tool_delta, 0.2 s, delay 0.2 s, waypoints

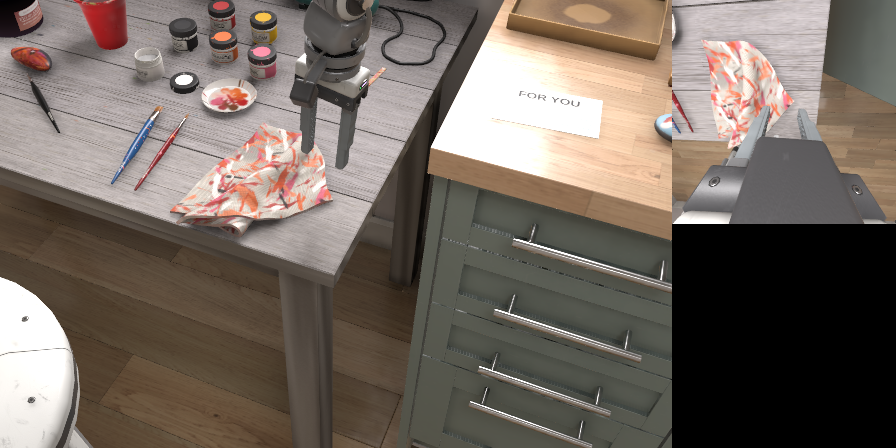R -12 629 725, -8 100 4, 87 9 -49, 40. Camera 1463, 0 73 69, 100 0 0

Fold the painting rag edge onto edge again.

R496508560500499495500
